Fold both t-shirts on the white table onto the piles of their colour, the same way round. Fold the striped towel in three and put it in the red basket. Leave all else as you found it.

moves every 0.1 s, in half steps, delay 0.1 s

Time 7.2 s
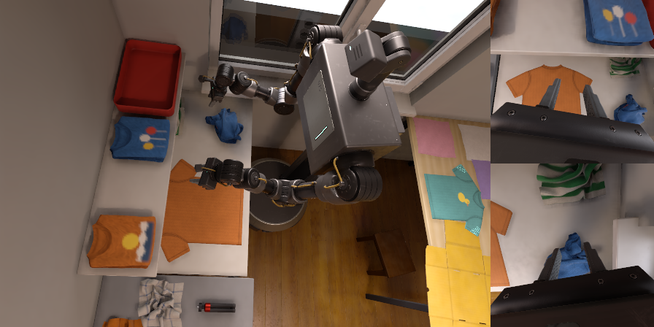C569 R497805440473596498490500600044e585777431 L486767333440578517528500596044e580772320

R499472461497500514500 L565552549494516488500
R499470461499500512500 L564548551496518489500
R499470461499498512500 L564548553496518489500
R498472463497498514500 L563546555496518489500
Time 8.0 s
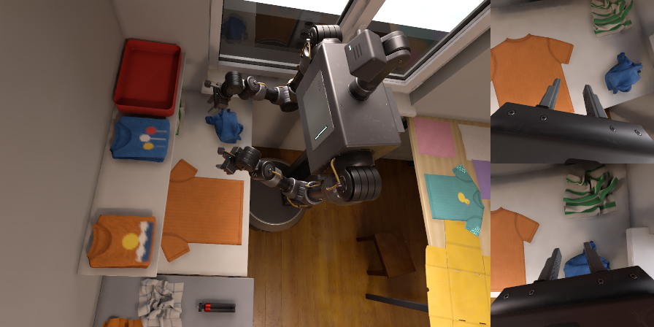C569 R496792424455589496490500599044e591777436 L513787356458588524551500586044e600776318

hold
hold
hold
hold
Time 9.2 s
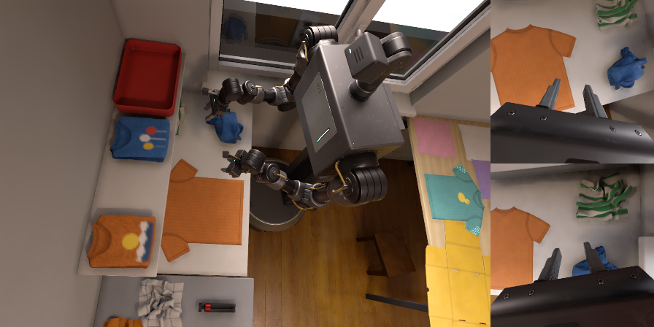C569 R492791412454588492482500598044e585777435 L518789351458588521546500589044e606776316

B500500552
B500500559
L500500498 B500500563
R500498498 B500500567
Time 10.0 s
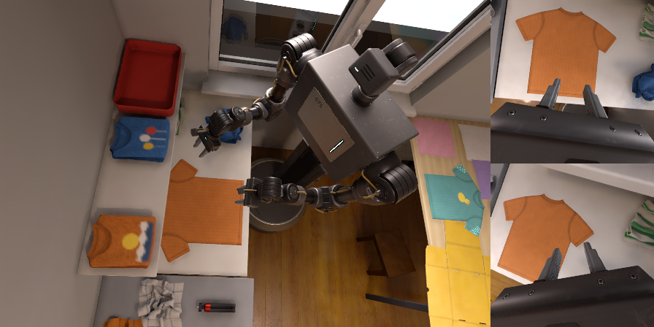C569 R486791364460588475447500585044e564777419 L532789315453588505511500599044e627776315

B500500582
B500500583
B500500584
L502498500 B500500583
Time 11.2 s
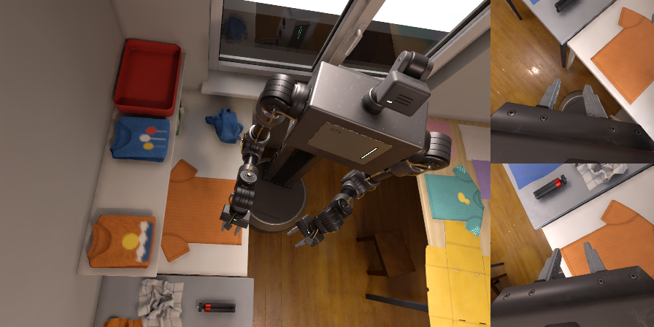C569 R525791279487588455404500528044e547777372 L591789273462588473442500582044e662776336

B500500550
L498500502 B500500544
B500500538
B500500531
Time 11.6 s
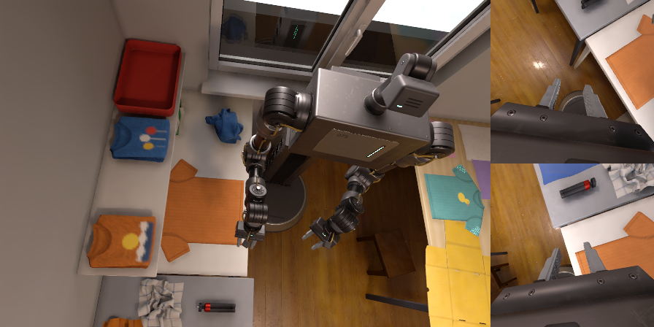C569 R540791266494588453401500513044e548777361 L607789270466588467430500572044e667776343

R498500502 B500500524
R498500502500502500500 B500500516
R498500502 L498500500 B500500509
B502500503
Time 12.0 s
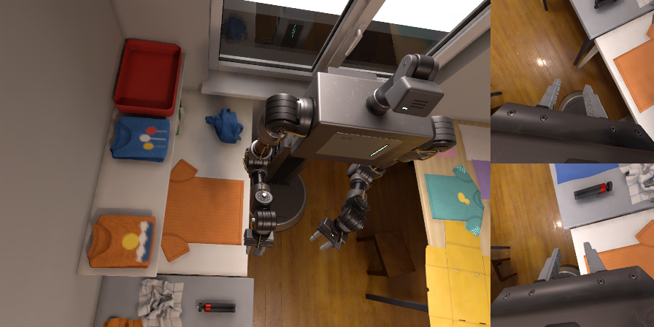C569 R549791260497588453400500506044e549777356 L615789269469588464425500566044e670776347

B511500500
R500500498 B524500499
B537500499
B547500500
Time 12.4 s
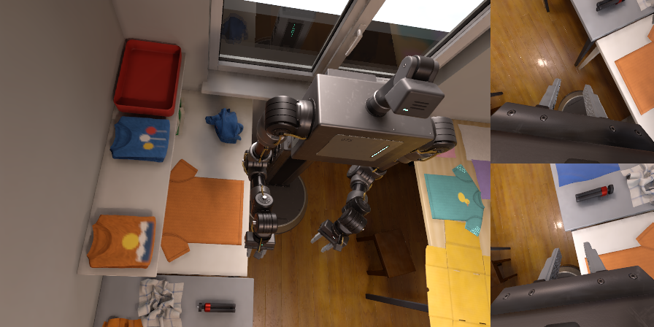C569 R549791256497588453400500506044e549777350 L615788266469588464425501566044e670776342

B554500500
B559500500
B563500500
B562500500
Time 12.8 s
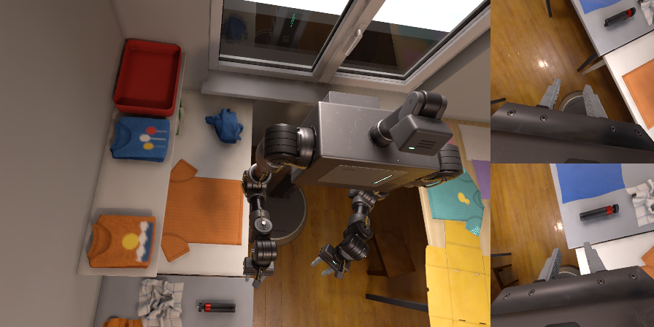C569 R548791232497588453400500506044e547777327 L614789241469588464425500566044e668776319

B557500500
B550500500
B540500500
L500496508500500500500 B529500500
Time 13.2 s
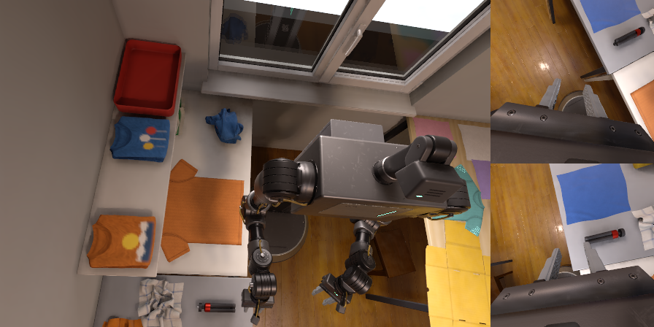C569 R546792205497588454400500506044e546777302 L612789215469588465425500566044e667776293

B516500500
B505500499
B500500494
B499500487
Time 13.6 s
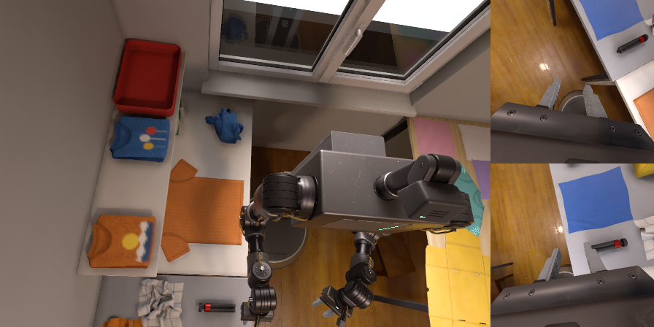C569 R546792198497588453400500506044e545777294 L612789207469589465425500566044e666776285

B500500479
B500500472
B500500465
R498500502 L498500500 B500500459
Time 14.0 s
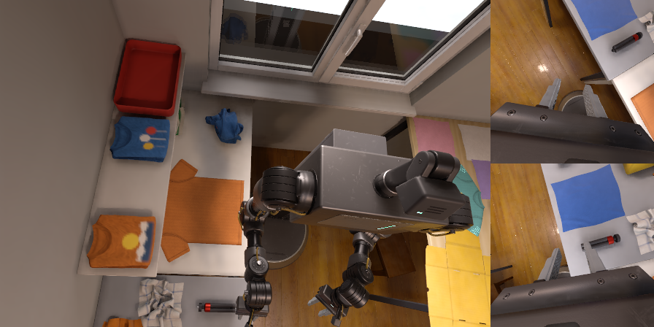C569 R539791203494588453401500512044e544777298 L606789208467588467429500570044e664776282

B500500452
B500500447
B500500440
R498500500 L498500500 B500500436
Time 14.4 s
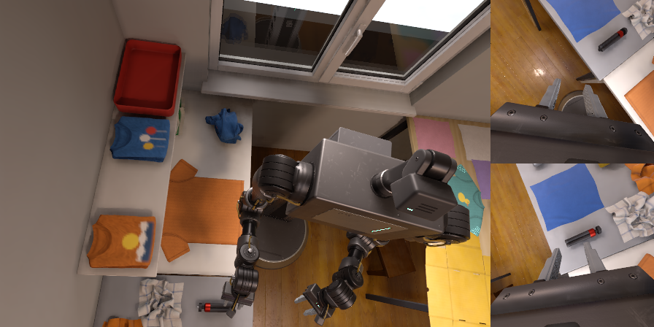C569 R524791215488588455403500526044e544777308 L591789211463588472439500580044e660776275

B500500432
L500498502500502500500 B500500427
B500500424
B500500422
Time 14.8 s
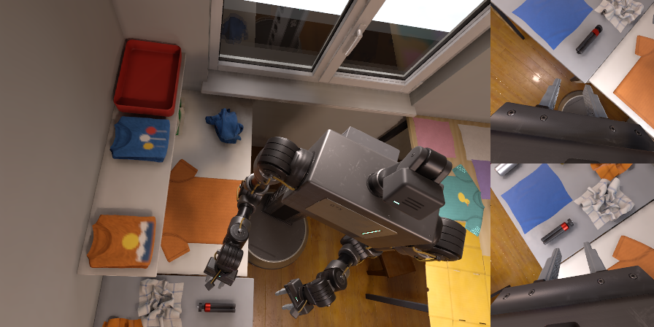C569 R506791235479588458411500545044e545777323 L571789218458588480458500591044e651776267

B500500419
B500500417
R500500502 B500500418
L500500500 B500500416
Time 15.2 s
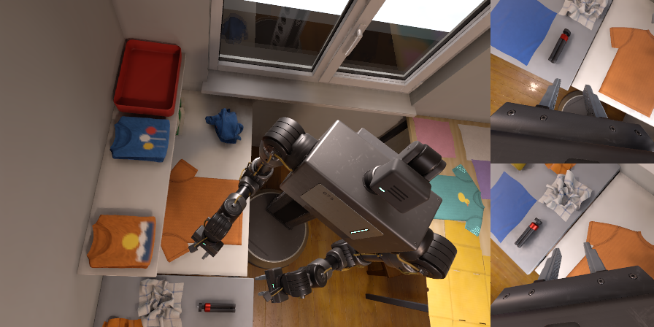C569 R491791264469588465424500565044e550777339 L549789231454588491481500598044e639776260

B500500418
B500500419
B500500420
B500500421
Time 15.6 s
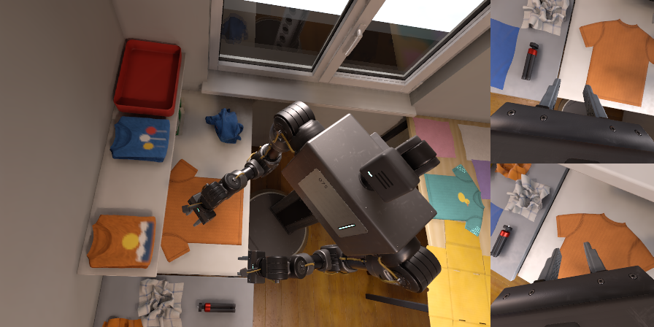C569 R483791297461588473443500582044e559777355 L531789250453588503506500600044e626776255

B500500424
B500500430
B500500434
R500500498 B500500437
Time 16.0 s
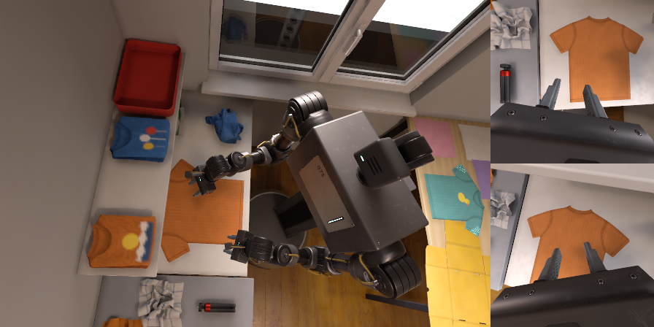C569 R484791327456588483464500593044e571777366 L520789271455588513529500596044e613776254

B500500443
B500500450
R500498498 L500500498 B500500456
B500500462
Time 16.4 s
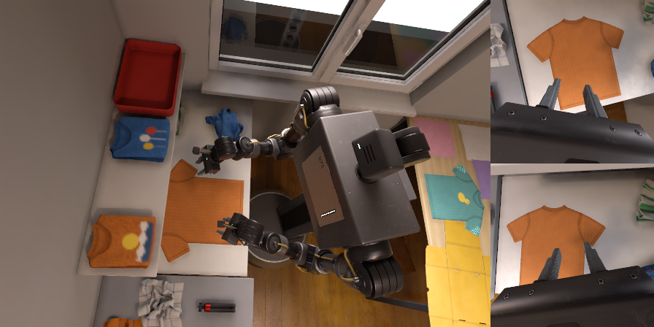C569 R489791350454588491481500598044e581777373 L514789288458588521546500589044e603776255

B500500469
B500500475
B500500482
R498500498 L500500498500498500500 B500500490
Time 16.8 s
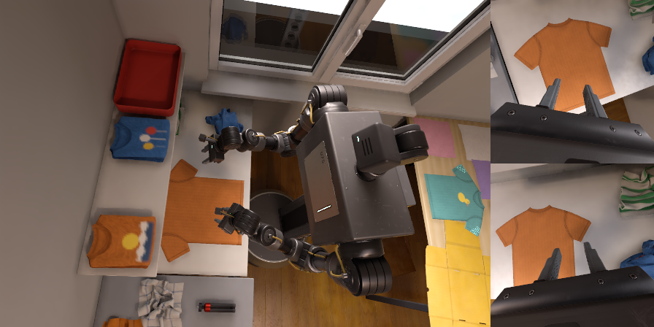C569 R493791362453588496491500600044e588777376 L513789298461588525554500584044e597776257

hold
hold
hold
hold
